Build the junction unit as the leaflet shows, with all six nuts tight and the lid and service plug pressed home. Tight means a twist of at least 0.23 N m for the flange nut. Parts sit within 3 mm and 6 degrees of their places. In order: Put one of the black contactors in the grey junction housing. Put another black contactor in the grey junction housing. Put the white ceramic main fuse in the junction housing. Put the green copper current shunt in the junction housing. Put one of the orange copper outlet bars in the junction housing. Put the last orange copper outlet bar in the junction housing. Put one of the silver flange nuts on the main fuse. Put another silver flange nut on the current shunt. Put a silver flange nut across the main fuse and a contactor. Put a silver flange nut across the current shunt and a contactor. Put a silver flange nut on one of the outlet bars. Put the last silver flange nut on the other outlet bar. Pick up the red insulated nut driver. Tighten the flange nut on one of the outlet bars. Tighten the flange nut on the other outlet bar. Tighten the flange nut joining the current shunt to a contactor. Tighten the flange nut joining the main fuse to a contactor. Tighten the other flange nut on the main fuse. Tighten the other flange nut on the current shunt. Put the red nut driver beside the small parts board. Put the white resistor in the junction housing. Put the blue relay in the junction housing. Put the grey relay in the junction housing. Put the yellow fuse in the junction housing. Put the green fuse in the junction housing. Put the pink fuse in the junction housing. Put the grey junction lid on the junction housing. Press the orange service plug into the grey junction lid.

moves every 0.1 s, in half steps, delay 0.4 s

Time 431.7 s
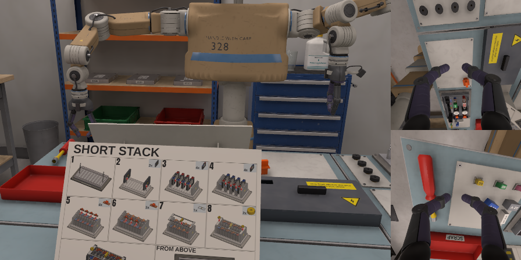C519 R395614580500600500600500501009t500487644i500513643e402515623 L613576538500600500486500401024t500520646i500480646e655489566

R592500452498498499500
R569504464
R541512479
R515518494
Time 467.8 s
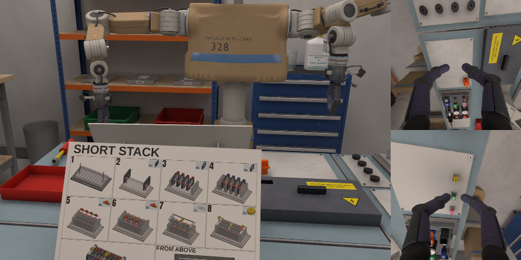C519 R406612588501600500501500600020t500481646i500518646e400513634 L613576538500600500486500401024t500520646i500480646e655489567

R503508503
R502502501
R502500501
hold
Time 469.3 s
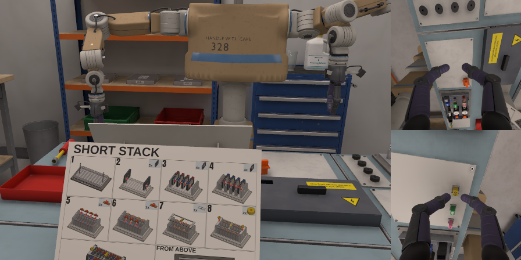C519 R404619588500600500501500600020t500481646i500518646e400515631 L613576538500600500486500401024t500520646i500480646e655489567

R503522500500512500500
R502522501500506500500
R503512503
R503502503
hold
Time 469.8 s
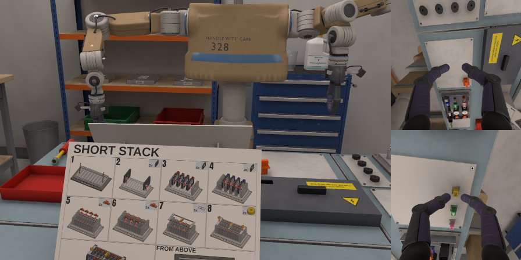C519 R404622588500600500507500600020t500481646i500518646e401516629 L613576538500600500486500401024t500520646i500480646e655489567

hold
R502498501t500504500i500495500
hold
hold
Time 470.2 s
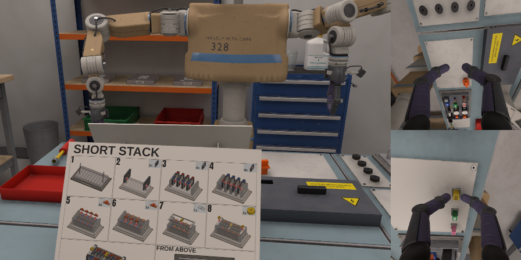C519 R404624588500600500509500600020t500481646i500518646e401516628 L613576538500600500486500401024t500520646i500480646e655489567

Rt500504500i500495500
Rt500504500i500495500
R502494501i500495500
R502476501t500510496i500484493
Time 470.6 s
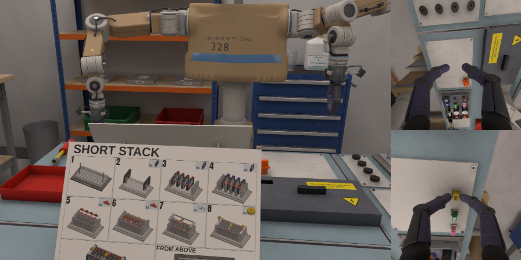C519 R404625588500600500509500600013t500485646i500514647e401516628 L613576538500600500486500401024t500520646i500480646e655489567

R504454501t500521489i500469481
R512430502t500529482i500458469
R525418498i500460470
R562436494503502500500t500529482i500459470
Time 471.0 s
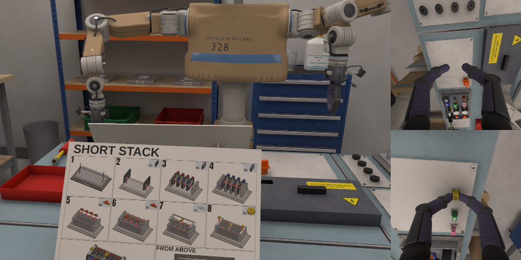C519 R404624588500600500508500600009t500487646i500512648e401516629 L613576538500600500486500401024t500520646i500480646e655489567

R598462488t500528483
R619484485
R625494484504500498500
R625496484504500498500
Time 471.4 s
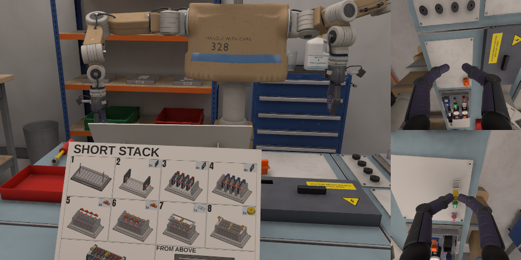C519 R408610587500600499509501600005t500489645i500510646e400513633 L613576539500600500486500401024t500520646i500480646e655489567

R624498486
R625498487503502500500
R622498487
R624498486
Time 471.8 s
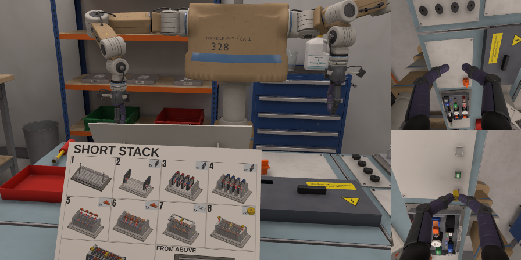C519 R433607584500600501509499600005t500489645i500510646e404512616 L613576538500600500486500401024t500520646i500480646e655489566

R624498486503500497500e594502399
R621500486e607488407
R611504486501500498500e608494423
R583522491
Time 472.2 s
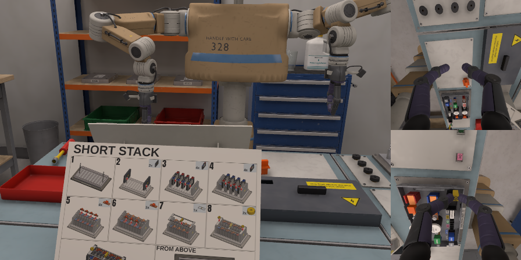C519 R456607580499600502510498599005t500489645i500510646e413514597 L613576538500600500486500401024t500520646i500480646e655489567

R548540496
R520546501
R503538503500500500500
R497520503
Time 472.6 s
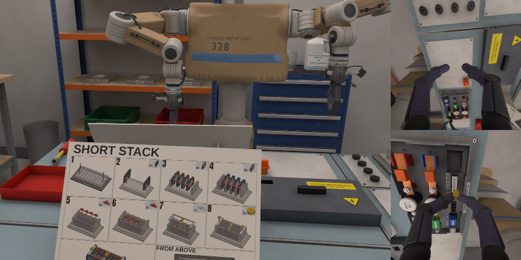C519 R484608576500600504510496599005t500489645i500510646e439515575 L614576538500600500486500401024t500520646i500480646e655489567

hold
R499498502498500499500
hold
hold
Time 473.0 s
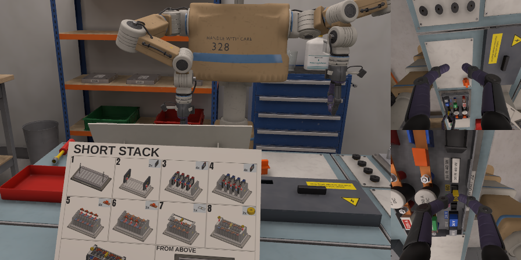C519 R488617576500600505510495599005t500489645i500510646e443521574 L613576538500600500486500401024t500520646i500480646e655489567

hold
hold
hold
hold
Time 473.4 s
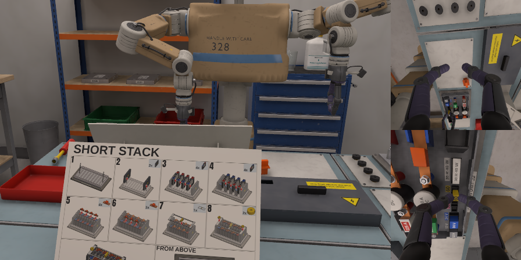C519 R488618575500600504510496599005t500489645i500510646e442521574 L614576538500600500486500401024t500520646i500480646e655489567

hold
R499500502
R499504502
R500508503
R500508503
R499508502
R497508503
R499508504
R499510502
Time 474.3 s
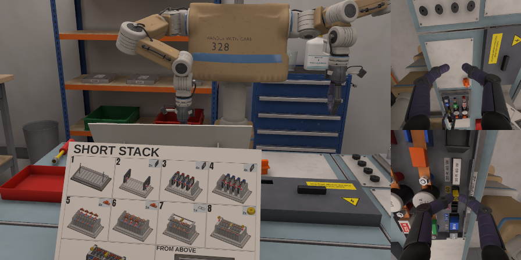C519 R488619575500600504510496599005t500489645i500510646e442522574 L614576538500600500486500401024t500520646i500480646e655489567

R499512502
R497512503
R497512503
R497514503
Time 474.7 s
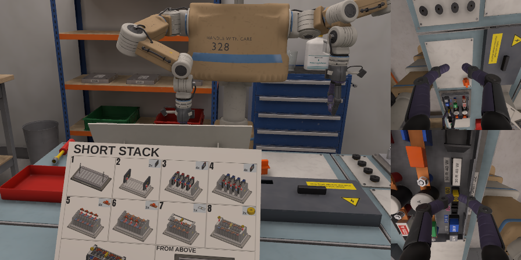C519 R488620575500600504510496599005t500489644i500511646e443523574 L614576538500600500486500401024t500520646i500480646e655489567

hold
R499510504
hold
hold
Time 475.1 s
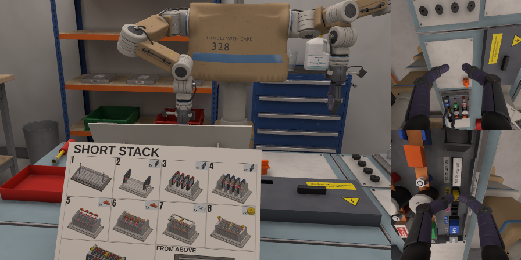C519 R488622575500600504510496599005t500490644i500511646e443524574 L614576538500600500486500401024t500520646i500480646e655489567

R499502504
R499498504
R500496503
R500494503
R500494503
hold
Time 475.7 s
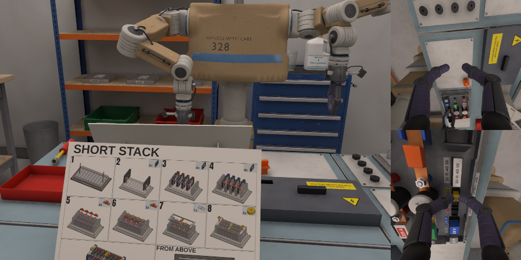C519 R488622575500600504510496599005t500489644i500511646e443524575 L614576538500600500486500401024t500520646i500480646e655489567

hold
R500496503t500515493i500476488
R500498503t500501500i500499500
Rt500498500i500502500
Rt500497500i500503500
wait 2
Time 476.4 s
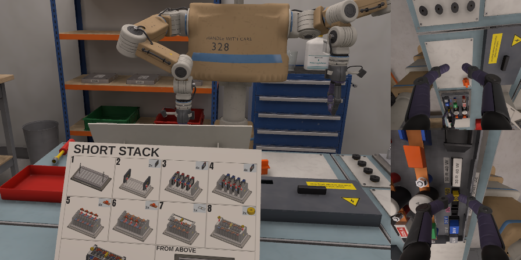C519 R488621575500600504510496599006t500488645i500511647e443524574 L613576538500600500486500401024t500520646i500480646e655489567

hold
Rt500501500i500501500
Rt500500501i500502500
R496498502t500499501
R495500503
hold
Rt500499500
hold
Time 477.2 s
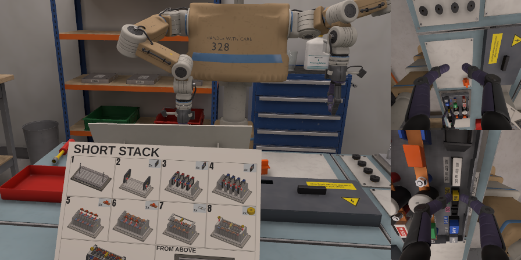C519 R488621575500600504510496599013t500485646i500515647e443524575 L614576538500600500486500401024t500520646i500480646e655489567

hold
R499474502t500497500i500502500
R495450503
R470438508
R437438513e440448528
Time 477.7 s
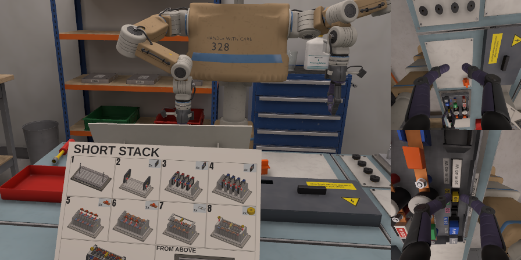C519 R488622576500600504510496599015t500484646i500516647e442524575 L614576538500600500486500401024t500520646i500480646e655489567

R403458516498498499500e410458555
R381486521e395476579
R369498523499498502500
R369498523499496502500
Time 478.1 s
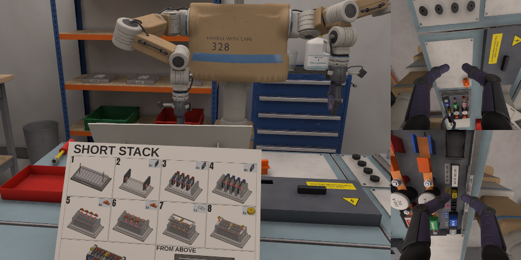C519 R481610577500600504510496599020t500481646i500518647e434515578 L614576538500600500486500401024t500520646i500480646e655489567

R371498523497496500500
R371498523
R371500523497498503500
R380504519497496503500
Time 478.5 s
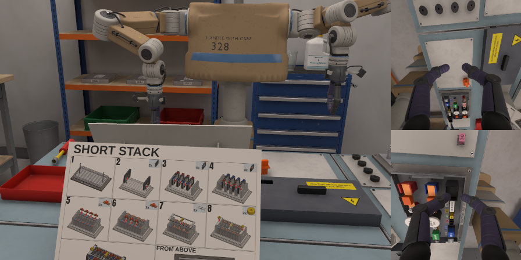C519 R454608581501600502508498600020t500481646i500518647e412512599 L613576538500600500486500401024t500520646i500480646e655489567

R409522515
R439540511499498502500
R472540505
R492530504
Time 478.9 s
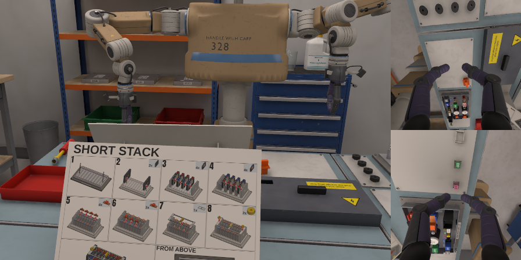C519 R427609586501600501506499600020t500481646i500518647e401512624 L613576539500600500486500401024t500520646i500480646e655489567

R502518501
R503508503
R503504503
hold
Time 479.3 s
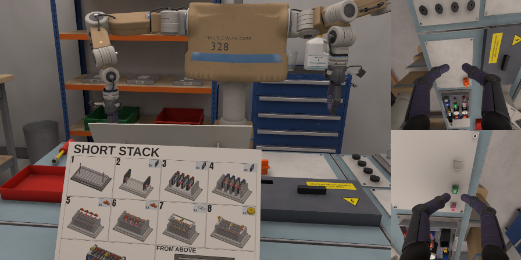C519 R418617587501600501505499600020t500481646i500518647e401515626 L613576538500600500486500401024t500520646i500480646e655489566

R502498501
R502498501
hold
hold
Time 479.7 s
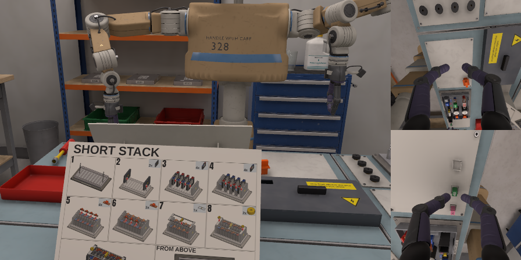C519 R418619587500600500505500600020t500481646i500518647e401515626 L613576538500600500486500401024t500520646i500480646e655489567

hold
hold
R503496503
R504496501
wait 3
R502508501499502502500
R503520500499504502500
